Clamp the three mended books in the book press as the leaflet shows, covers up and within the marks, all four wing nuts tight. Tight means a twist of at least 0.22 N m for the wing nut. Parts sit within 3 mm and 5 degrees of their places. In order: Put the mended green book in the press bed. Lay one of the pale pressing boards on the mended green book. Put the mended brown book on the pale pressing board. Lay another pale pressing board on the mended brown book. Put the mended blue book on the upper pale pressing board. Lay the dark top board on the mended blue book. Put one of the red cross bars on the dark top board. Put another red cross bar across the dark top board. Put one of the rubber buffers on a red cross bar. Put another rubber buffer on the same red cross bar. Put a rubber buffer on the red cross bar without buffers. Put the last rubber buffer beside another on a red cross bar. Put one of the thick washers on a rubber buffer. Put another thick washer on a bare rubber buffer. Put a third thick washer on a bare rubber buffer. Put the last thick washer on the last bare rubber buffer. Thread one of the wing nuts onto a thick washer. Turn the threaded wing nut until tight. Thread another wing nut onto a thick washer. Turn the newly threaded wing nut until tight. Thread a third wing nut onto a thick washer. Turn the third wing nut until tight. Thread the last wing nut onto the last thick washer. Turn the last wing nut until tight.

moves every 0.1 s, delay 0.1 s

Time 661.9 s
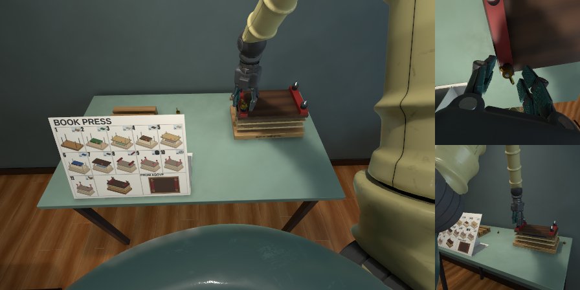C552 R526634411500600500595500470054e551480343 E486552

R500500499499448500500
R499500500500455500500
R499500500500469500500
R499499499500483500500
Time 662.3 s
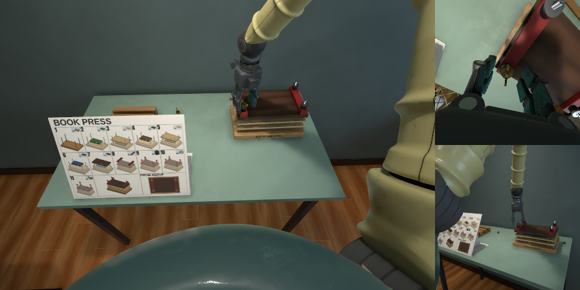C552 R526634411500600500592499540054e567484345 E486552

R499499499500493500500
hold
hold
R500500500500501500460
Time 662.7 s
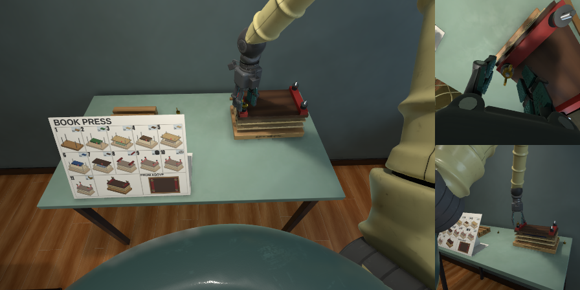C552 R526634411501600500587499550054e570485346 E486552

R500500500500501500460
R499499500500500500460
R499499500500500500467
hold
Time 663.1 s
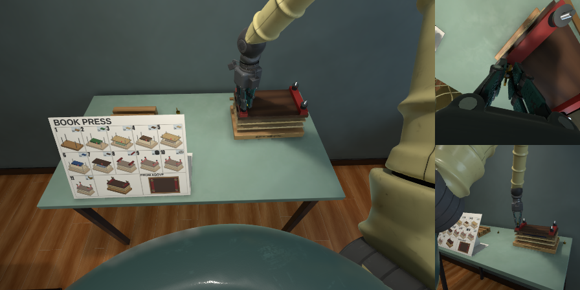C552 R525634411501600500587499549014e570485346 E486552

hold
R500500500500504500500
R500500500500512500500e495498500
R500500501500526500500e485495498
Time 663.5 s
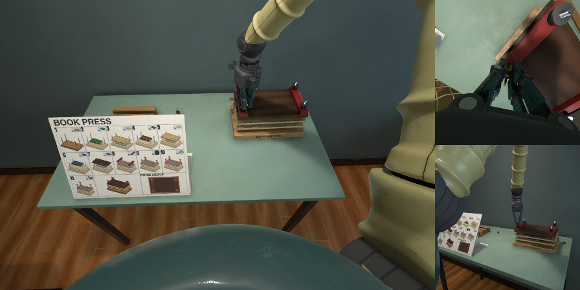C552 R525634411500600500590500544014e570485346 E486552

R500500501500541500500
R500500501500550500500
R500501501501552499500
R500501500501553499500
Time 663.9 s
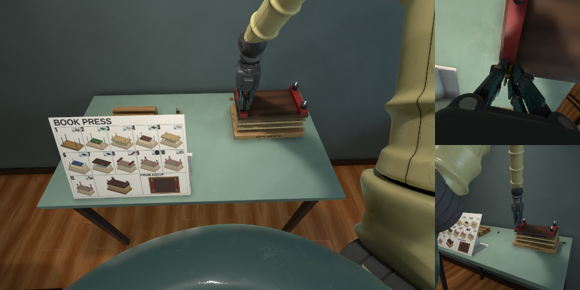C552 R526634411499600500598500483014e559482344 E486552

R500501500500554499500e459495493
R501501500500553499500e460497494
R501501500500552499500e458499494
R501501500500554499500e457500493
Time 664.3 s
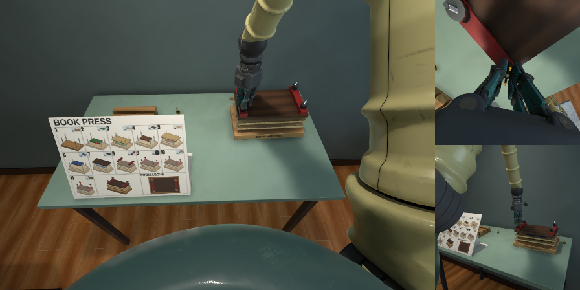C552 R526634411499600500555500417014e542480341 E486552

R501501500500554499500e456502493
R500501500500553499500e456504493
R500501500500553499500e455507493
R500501500500553499500e455509493
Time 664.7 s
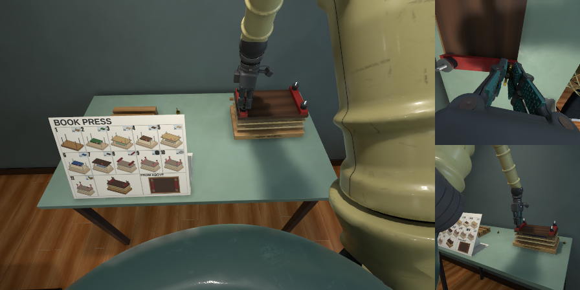C552 R526634411499600500477500403014e525480339 E486552

R501501500500553499500e455511493
R501500500500545499500e461512494
R501501500500531498500e472510495
R501501500500518499500e482507497
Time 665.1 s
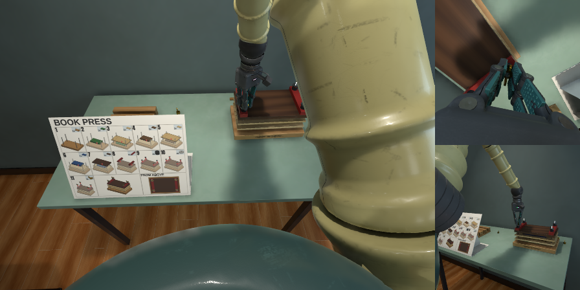C552 R526634411499600500419500442014e509484336 E486552

R501501500500507499500e491504499
hold
hold
R501500500500500500540
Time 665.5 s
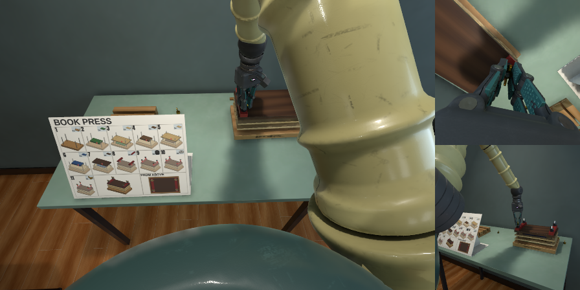C552 R526634411500600500413500451014e504485335 E486552

hold
hold
hold
R499500499500498499500
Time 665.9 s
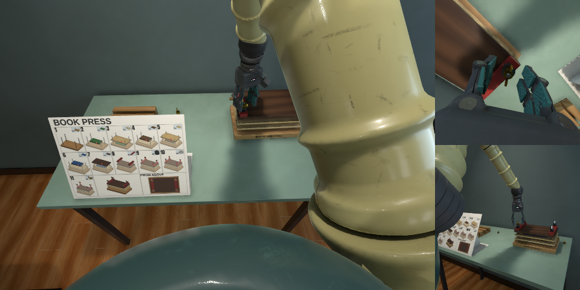C552 R526634411500600500413500451054e504485335 E486552

R499500499500492499500
R500500500500482500500
R500499500500467500500
R500499500500454500500
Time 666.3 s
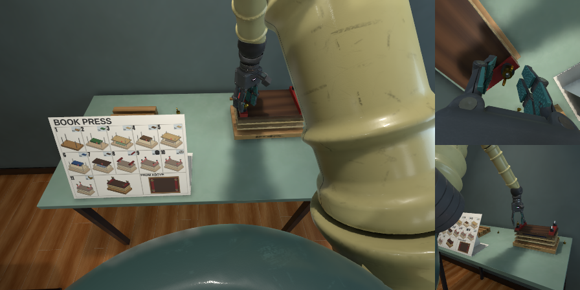C552 R526634411501600500425501434054e507485335 E486552

R500499499499448500500
R500500500499447500500
R500500501500447500500e543494508
R500500500500448500500
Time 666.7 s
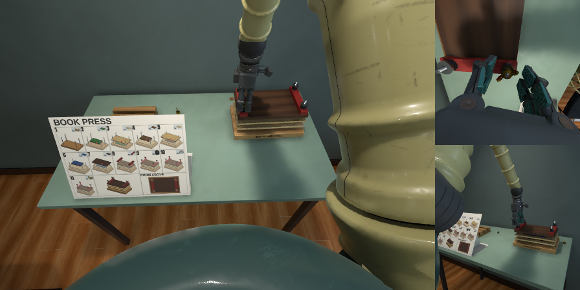C552 R526634411501600500494500400054e522481338 E486552

R500500500500448500500
R499500499499448500500
R499500500499447500500
R500500500500447500500e543504507
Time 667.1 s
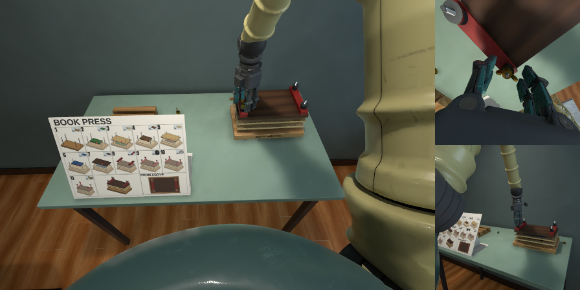C552 R526634411501600500568500427054e539480341 E486552

R500500500500448500500
R500500500499448500500
R499500500499448500500
R499500500500450500500
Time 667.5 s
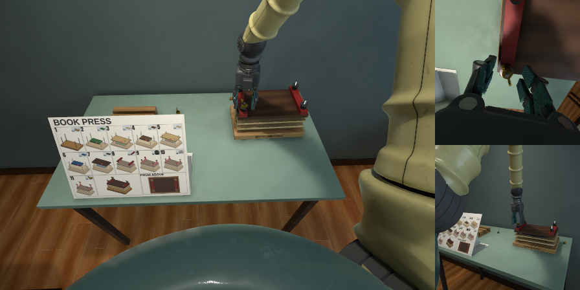C552 R526634411501600500600499499054e557482344 E486552

R500500499500462500500
R500500499500476500500
R499500500500489500500e513505503
R499500500500497500500e508503502
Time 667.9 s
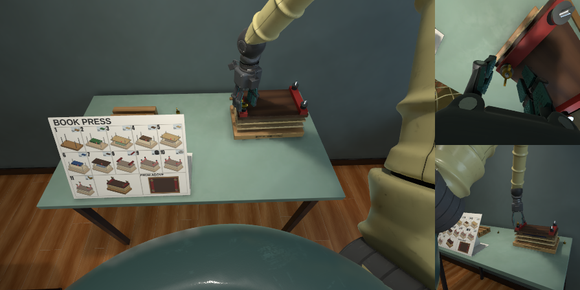C552 R525634411501600500588499548054e569485346 E486552

Re502500500
R499499499500500500460
R499499499500500500460
R499499500500500500460
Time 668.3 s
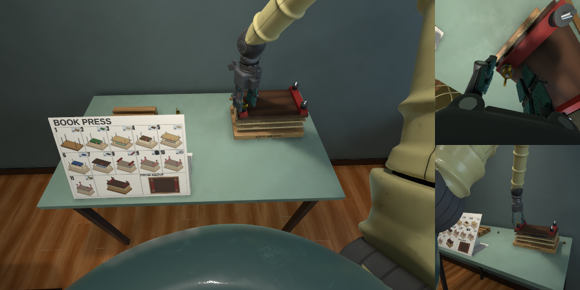C552 R525634411501600500587499549044e571486346 E486552

R500500500500500500467
hold
hold
R500500500500502500500
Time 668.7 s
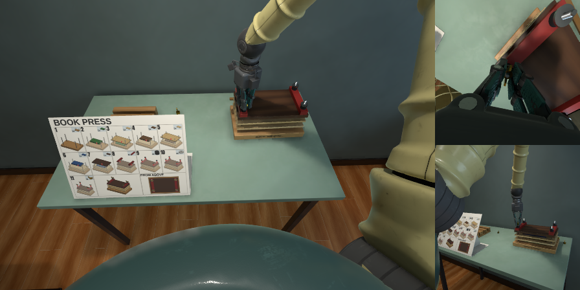C552 R525634411501600500587499549014e571486346 E486552

R500500500500509500500
R500500500500518500500
R500500500500533500500
R500500500500546500500
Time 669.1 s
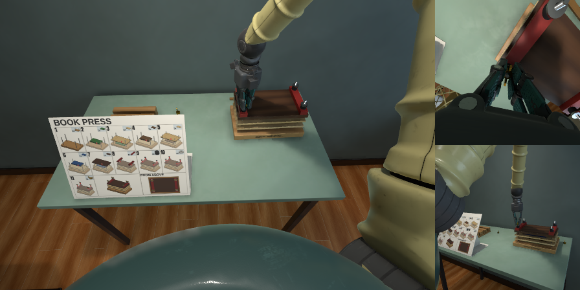C552 R525634411500600500595500530014e568485346 E486552

R500500500500552500500
R500500500500553499500
R500500500500553499500e459494493
R500500500500553499500e460496493
